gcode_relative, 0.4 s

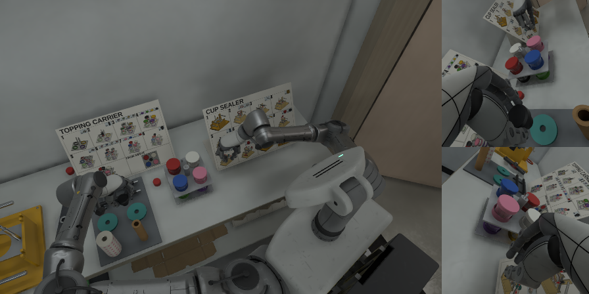R 545 -126 113, 0 0 -100, 57 82 0, 11, tips 16 37 134, 26 64 135, 7 64 135, -11 44 71. L 624 318 189, 0 0 -100, -26 96 0, 34, tips 14 -24 134, 26 -75 135, 7 -75 136, -11 -47 60. Base. Camera 2 367 1203, 45 -37 -81, -65 -76 -1

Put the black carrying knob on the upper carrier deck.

T1 G91 G1 X0.0 Y-0.4 Z-0.1 A0.0 B0.0 C0.0 S11.2
T2 G91 G1 X-3.0 Y-94.8 Z7.7 A0.0 B0.0 C0.0 S19.7
